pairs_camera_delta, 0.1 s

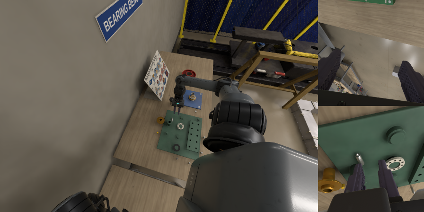R 151 54 909, -3 82 57, 97 16 -19, 25. L -114 453 346, 33 86 38, 52 -51 69, 94. Base. Head -66 60. Camera 1765, 0 -50 -87

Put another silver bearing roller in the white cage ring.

R: position x=-24 y=+30 z=+1 rotation rx=-12.7 ry=-5.9 rz=+1.9 | L: position x=+0 y=+0 z=+0 | base forward=+0 left=+0 turn_left=+0.0 | head pan=+0.1 tilt=+0.0
